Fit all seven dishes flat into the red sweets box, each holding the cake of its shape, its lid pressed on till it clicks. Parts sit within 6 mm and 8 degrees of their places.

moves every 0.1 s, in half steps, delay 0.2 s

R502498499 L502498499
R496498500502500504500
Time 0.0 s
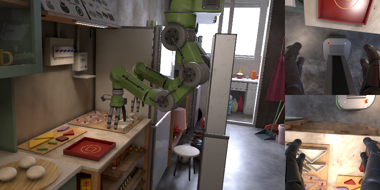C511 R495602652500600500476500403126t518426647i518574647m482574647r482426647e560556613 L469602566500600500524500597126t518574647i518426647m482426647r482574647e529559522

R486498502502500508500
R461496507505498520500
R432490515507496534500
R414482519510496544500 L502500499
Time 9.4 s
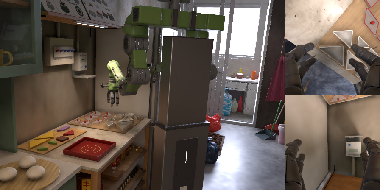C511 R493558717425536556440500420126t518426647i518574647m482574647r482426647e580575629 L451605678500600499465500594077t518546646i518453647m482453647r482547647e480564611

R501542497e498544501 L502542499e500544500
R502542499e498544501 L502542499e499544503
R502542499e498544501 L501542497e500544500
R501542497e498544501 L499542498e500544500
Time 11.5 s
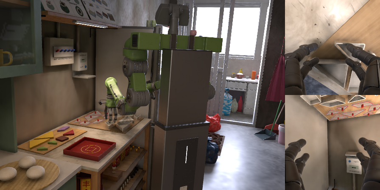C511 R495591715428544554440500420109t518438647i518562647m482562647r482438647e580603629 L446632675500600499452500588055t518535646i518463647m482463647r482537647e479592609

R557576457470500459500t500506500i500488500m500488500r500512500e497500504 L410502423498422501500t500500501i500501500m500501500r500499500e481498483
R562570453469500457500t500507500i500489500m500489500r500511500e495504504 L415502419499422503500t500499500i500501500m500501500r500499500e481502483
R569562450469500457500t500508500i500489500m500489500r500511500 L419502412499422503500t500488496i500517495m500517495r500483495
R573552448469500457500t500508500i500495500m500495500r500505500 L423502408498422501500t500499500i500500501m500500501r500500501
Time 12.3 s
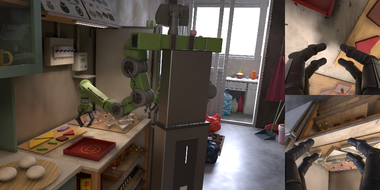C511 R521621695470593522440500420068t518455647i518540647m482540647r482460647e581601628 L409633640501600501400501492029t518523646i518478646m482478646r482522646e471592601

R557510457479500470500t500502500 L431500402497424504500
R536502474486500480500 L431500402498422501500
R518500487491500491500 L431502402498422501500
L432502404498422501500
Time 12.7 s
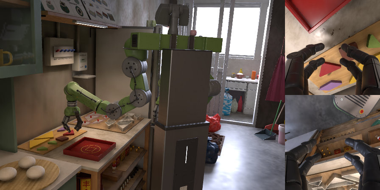C511 R536626684494600505440500420059t518459647i518535647m482535647r482465647e584593625 L395634622501600501417501444034t518525647i518475646m482475646r482525646e463593597

L432500404498422501500
L431500402498422501500
L433498406497426504500
L438498412497430504500
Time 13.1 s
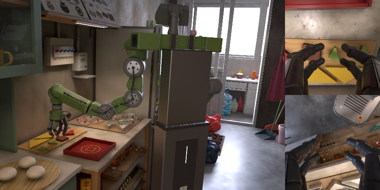C511 R539626682500600500440500420060t518462647i518537647m482537647r482462647e584590624 L378635598501600501470501405034t518525647i518475646m482475646r482525646e451593592

L455498433499446503500
L475498461499468503500
R504500500 L490496485499486503500
L498496496
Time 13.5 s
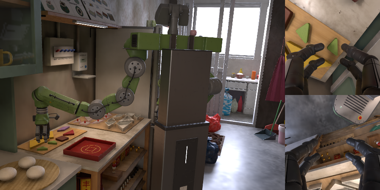C511 R539626681500600500440500420060t518462647i518537647m482537647r482462647e584590624 L364635580501600501520501402034t518525647i518475646m482475646r482525646e439590585

hold
hold
hold
hold
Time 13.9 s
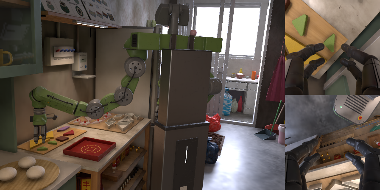C511 R539626681500600500440500420060t518462647i518537647m482537647r482462647e584590624 L363635578500600500526500404034t518525647i518475646m482475646r482525646e438590584

hold
R503502501 L503498501
hold
R503500501
hold
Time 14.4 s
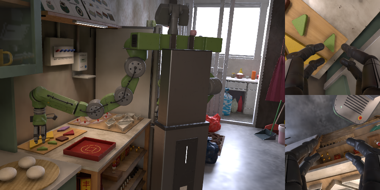C511 R539626682500600500440500420060t518462647i518537647m482537647r482462647e584590624 L363635578500600500526500403034t518525647i518475646m482475646r482525646e438590584

hold
L503504501
L505512502
L506524504500502500500
L509536505498504501500
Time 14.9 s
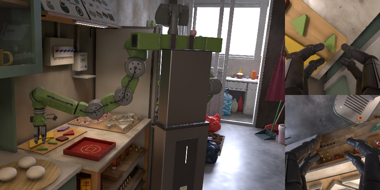C511 R539626682500600500440500420060t518462647i518537647m482537647r482462647e584590625 L363636578500600500526500403034t518525647i518475646m482475646r482525646e438590584

L506540504
L505538502500502500500
L504528500
L504518500
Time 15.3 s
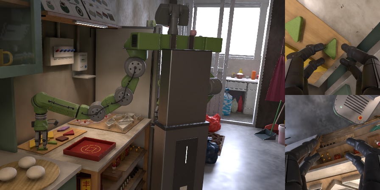C511 R539626682500600500440500420060t518462647i518537647m482537647r482462647e584590625 L364644579500600500524500403034t518525647i518475646m482475646r482525646e440593585

L503508501
hold
hold
hold
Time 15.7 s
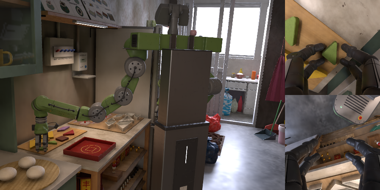C511 R539626682500600500440500420060t518462647i518537647m482537647r482462647e584590625 L364648579500600500524500403034t518525647i518475646m482475646r482525646e440595585

Lt500495500i500504500m500504500r500496500
Lt500489500i500510500m500510500r500490500
Lt500488500i500511500m500511500r500489500
Lt500490500i500511500m500511500r500489500
Lt500495500i500504500m500504500r500496500
Lt500497498i500504498m500503498r500497498
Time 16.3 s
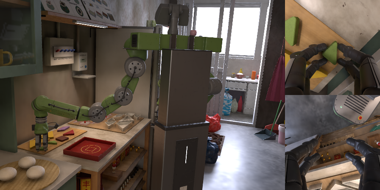C511 R539626682500600500440500420060t518462647i518537647m482537647r482462647e584590625 L364648579500600500524500403018t518516647i518482646m482482646r482518646e440595585

Lt500493496i500510495m500510495r500490495
Lt500489495i500516493m500516493r500484493
L502492499t500489495r500485494
L502482499
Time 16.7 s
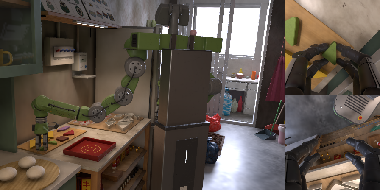C511 R539626682500600500440500420060t518462647i518537647m482537647r482462647e584590625 L364648579500600500524500403014t518514646i518484646m482484646r482516646e440595585

L506466504500502500500
L511450515500506500500
L523450540500518500500
L540462572500530500500
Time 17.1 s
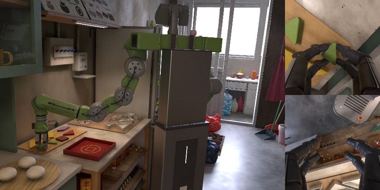C511 R539626682500600500440500420060t518462647i518537647m482537647r482462647e584590625 L364644579500600500523500403012t518513646i518484646m482485646r482515646e440594585

L553478594500540500500
L559490605499546498500
L559496607499546498500
L559498607501546497500
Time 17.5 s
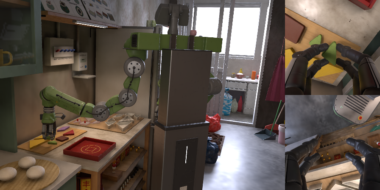C511 R539626682500600500440500420060t518462647i518537647m482537647r482462647e584590625 L370636591499600500507500400012t518513646i518484646m482485646r482515646e447595591

L559500607501546497500
L559500607502546499500
L562500608502548499500
L562498608502548499500
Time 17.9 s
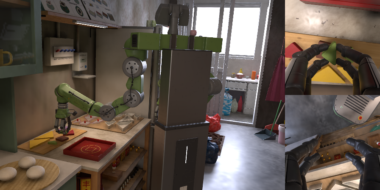C511 R539626682500600500440500420060t518462647i518537647m482537647r482462647e584590625 L385636617499600499469499405012t518513646i518484646m482485646r482515646e456596598

L559498607502546499500
L559500605502546499500
L561500606502546499500
L561498606502546499500
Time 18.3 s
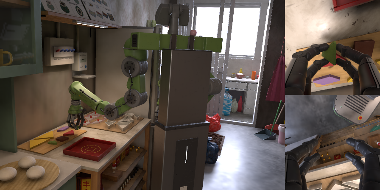C511 R539626682500600500440500420060t518462647i518537647m482537647r482462647e584590625 L398636640499600499438499422012t518513646i518484646m482485646r482515646e462597604

L559498605502546499500
L559498605502546499500
L559498605502546499500
L559498605502546499500
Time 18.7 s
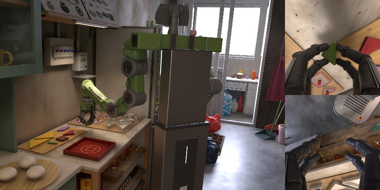C511 R539626682500600500440500420060t518462647i518537647m482537647r482462647e584590625 L409636661499600499417499444012t518513646i518484646m482485646r482515646e464596613

L559498607502546499500
L559498607502544499500
L559496605502546499500
L559496605503546501500
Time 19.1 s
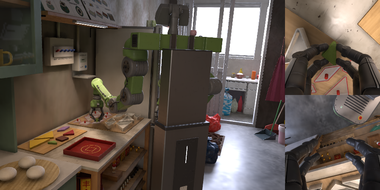C511 R539626682500600500440500420060t518462647i518537647m482537647r482462647e584590624 L423636687500600499402500480012t518513646i518484646m482485646r482515646e465592625

L556498604503544501500
L554498600504544498500
L545496581504536498500
L528496549503522501500
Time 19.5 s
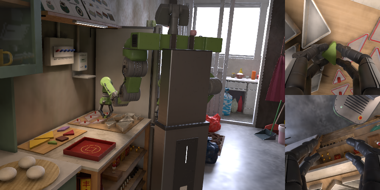C511 R539626682500600500440500420060t518462647i518537647m482537647r482462647e584590624 L435636707500600499401500511012t518513646i518484646m482485646r482515646e467585641

L513498523503510501500
L503498507
hold
hold
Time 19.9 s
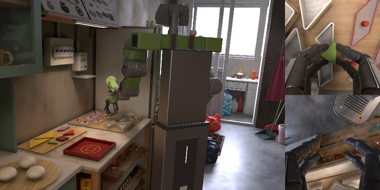C511 R540626682500600500440500420060t518462647i518537647m482537647r482462647e584590624 L443636723500600499406500533012t518513646i518484646m482485646r482515646e468579650

hold
hold
hold
L500498496
hold
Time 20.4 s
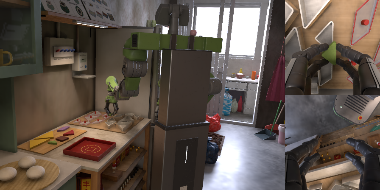C511 R540626682500600500440500420060t518462647i518537647m482537647r482462647e584590624 L443636723500600500406500533012t518513646i518484646m482485646r482515646e468579650

hold
L499498498i500516494
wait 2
L501502493
L503504483500502500500
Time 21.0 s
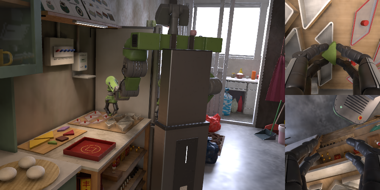C511 R540626682500600500440500420060t518462647i518537647m482537647r482462647e584590624 L443636723500600500406500533012t518513646i518485646m482485646r482515646e468579650

L504510471500504500500
L503514465
L502518471500502500500
L501518479
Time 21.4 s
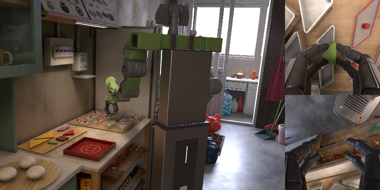C511 R540626682500600500440500420060t518462647i518537647m482537647r482462647e584590624 L443637720500600500406500534012t518513646i518485646m482485646r482515646e469582647

L502512490
L501508497
hold
L501500497
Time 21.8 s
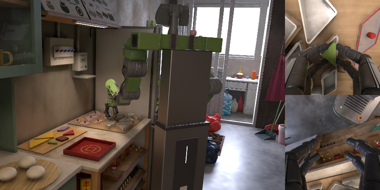C511 R540626682500600500440500420060t518462647i518537647m482537647r482462647e584590624 L444641715500600500406500535012t518513646i518485646m482485646r482515646e470586643

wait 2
L501498497t500493497i500512495m500511496r500490496
Lt500497499i500504499m500504499r500496499
Lt500501500i500499500m500499500r500501500
Lt500501500r500501500
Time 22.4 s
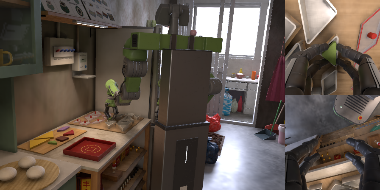C511 R540626682500600500440500420060t518462647i518537647m482537647r482462647e584590624 L444641715500600500406500535013t518514646i518485646m482485646r482515646e470586643

Lt500501500i500498500m500498500r500501500
L497496499t500502500i500498500m500498500r500502500
L488492499502496499500t500507500i500494500m500494500r500506500
L474484497505490497500t500510500i500490500m500490500r500509500
L442472494510480498500i500493500r500507500
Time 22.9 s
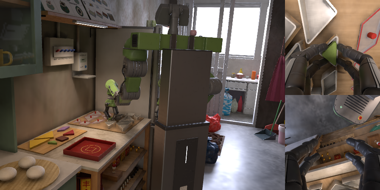C511 R540626682500600500440500420060t518462647i518537647m482537647r482462647e584590624 L444641715500600500406500535018t518516647i518482646m482483646r482517646e470586643

L414464492514470498500m500496500
L398468491516464497500
L392478491516460497500
L390488492518460500500
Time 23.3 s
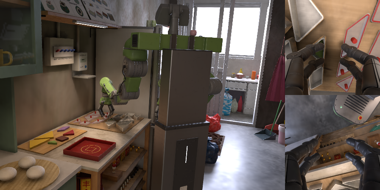C511 R540626682500600500440500420060t518462647i518537647m482537647r482462647e584590624 L432636715501600507402500521035t518526647i518474646m482474646r482525646e464585642

L392496491519460502500
L394498491517460503500
L395498492518462505500
L397498493516462506500
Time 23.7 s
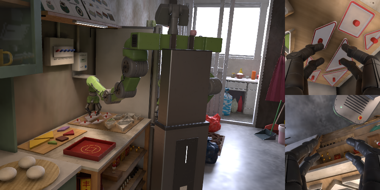C511 R539626682500600500440500420060t518462647i518537647m482537647r482462647e584590624 L407633714499598519400500491036t518526647i518474646m482474646r482526646e453583640

L408498493516464506500
L435498493512474506500
L465500497507486506500
L486498498
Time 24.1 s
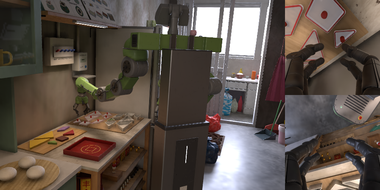C511 R539626682500600500440500420060t518462647i518537647m482537647r482462647e584590624 L385633713489595529407501464036t518526647i518474646m482474646r482526646e444579638

L499498498501498502500
hold
hold
hold
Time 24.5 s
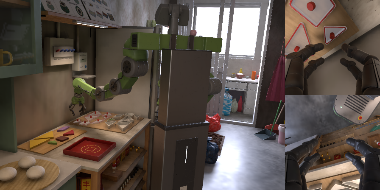C511 R539626682500600500440500420060t518462647i518537647m482537647r482462647e584590624 L379633713486594531409500457036t518526647i518474646m482474646r482526646e442578638

hold
hold
L504498500
hold
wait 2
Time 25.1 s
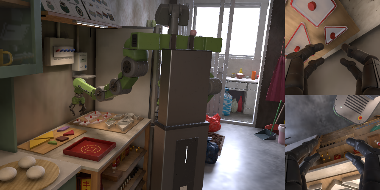C511 R539626682500600500440500420060t518462647i518537647m482537647r482462647e584590624 L380633713485594531409500457036t518526647i518474646m482474646r482526646e442579638

L502502499t500495500i500504500m500504500r500496500
L502510499
L501520497t500495500i500504500r500496500
L499528498500498500500t500495500i500504500m500504500r500496500
L501532497t500495500i500504500r500496500
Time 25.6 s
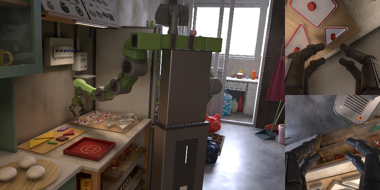C511 R539626682500600500440500420060t518462647i518537647m482537647r482462647e584590624 L380635713486594531409500458028t518522647i518477646m482477646r482523646e442579638

L502532499t500495500i500504500m500504500r500496500
L502524499t500495500i500504500m500504500r500496500
L501512497t500495500i500504500r500496500
L503504496t500495500i500504500m500504500r500496500
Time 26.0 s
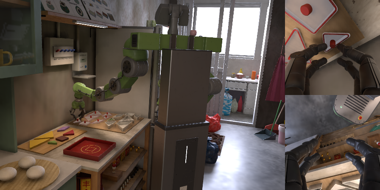C511 R539626682500600500440500420060t518462647i518537647m482537647r482462647e584590624 L379642713486594530410500457019t518516646i518481646m482480646r482519646e442579638

Lt500495500i500504500r500496500
Lt500495500i500504500m500504500r500496500
Lt500501499i500499500m500504500r500496500
L502500499t500501500r500496501
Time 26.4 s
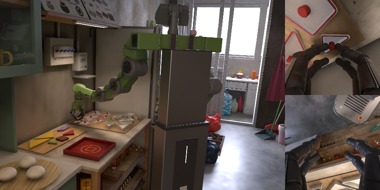C511 R539626682500600500440500420060t518462647i518537647m482537647r482462647e584590624 L379643713485594531410500457010t518511647i518485647m482485646r482514646e442579638

Lm500504501r500496501
Lm500504501r500495500
Lm500504500r500494499
Lm500506500
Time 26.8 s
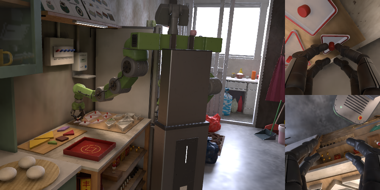C511 R539626682500600500440500420060t518462647i518537647m482537647r482462647e584590624 L379644713485594531410500457012t518511647i518484647m482489647r482509647e442579638

Lt500493497i500508497m500508496r500492496
L502496499t500485493i500519492m500519490r500482490
L502488499t500483492i500523490m500522488r500479488
L504476498t500485493m500521488r500479488
L513460498i500523490m500521488r500479488
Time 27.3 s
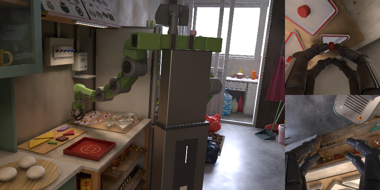C511 R539626682500600500440500420060t518462647i518537647m482537647r482462647e584590624 L379644713485594531410500457009t518510646i518485646m482493646r482505646e442579638

L528448502t500484492i500524489m500522487r500478487
L555456505t500482491i500526487m500525485r500475485
L583470507t500479489i500530484m500529482r500471482
L600484510500500500500t500477486i500534480m500532478r500468478
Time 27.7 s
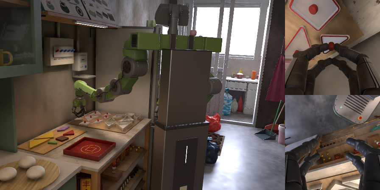C511 R539626682500600500440500420060t518462647i518537647m482537647r482462647e584590624 L382636713485594531410500457007t518508646i518486646m482494646r482504645e444581637

L605494512t500474484i500538476m500536474r500465474
L607500511t500472482i500541473m500539470r500462470
L606500509t500471481i500543471m500540468r500461468
L606500509
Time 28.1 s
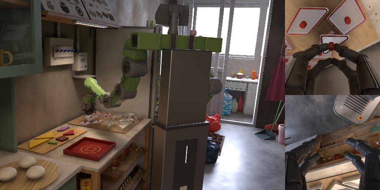C511 R540626682500600500440500420060t518462647i518537647m482537647r482462647e584590624 L402632715485594531410500457006t518508646i518486646m482494646r482504645e456589634

L605500512i500542471
L603498511
L593498509
L565498507
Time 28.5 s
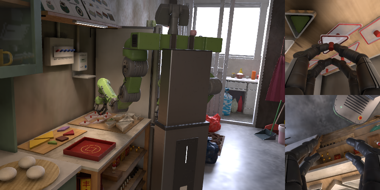C511 R540626682500600500440500420060t518462647i518537647m482537647r482462647e584590624 L425632718485594531410500457005t518508646i518486646m482495645r482504645e468595632

L537500503
L515500499
L504500498
hold
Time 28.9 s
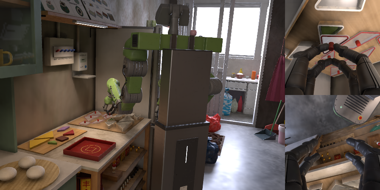C511 R540626682500600500440500420060t518462647i518537647m482537647r482462647e584590624 L440632719485594531410500456005t518508646i518486645m482495645r482504645e474597631

hold
hold
hold
hold
hold
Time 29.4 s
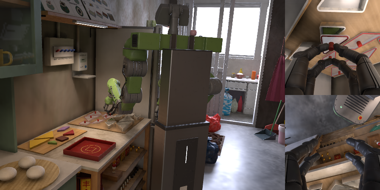C511 R540626682500600500440500420060t518462647i518537647m482537647r482462647e584590624 L440632719485594531410500457005t518508646i518486645m482495645r482504645e474597631

hold
L503504496
L506510495503500501500
L508514494
L508516494504502500500
L505516497
L502516499
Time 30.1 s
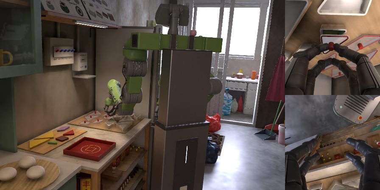C511 R540626682500600500440500420060t518462647i518537647m482537647r482462647e584590624 L441635719485594532410500457005t518508646i518486645m482495645r482504645e475598629

L500514500
L501514497
L501512497
L501512497
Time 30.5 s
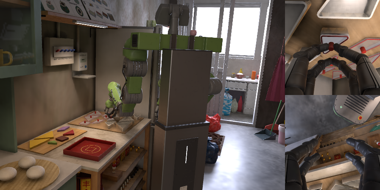C511 R540626682500600500440500420060t518462647i518537647m482537647r482462647e584590624 L441638719485593533410501457005t518508646i518486645m482495645r482504645e475600627

L501514497
L501518497
hold
hold
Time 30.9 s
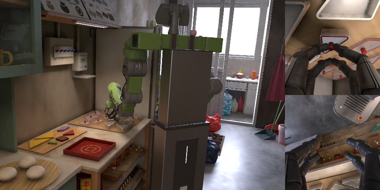C511 R540626682500600500440500420060t518462647i518537647m482537647r482462647e584590624 L441639719485593534409501458005t518507645i518486645m482495645r482504645e475600627

L501506497
L501492497
L501468497
L500444496
